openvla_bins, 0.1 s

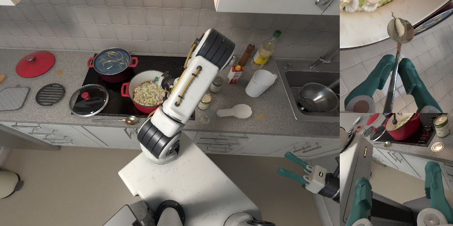R 376 163 494, -71 -41 57, 70 -41 58, 72. L -63 -184 845, -52 -38 76, -77 -16 -61, 5. Camera 1766, 0 -46 -89

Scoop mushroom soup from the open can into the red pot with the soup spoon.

128 128 128 128 128 128 255 128 128 128 128 128 128 0
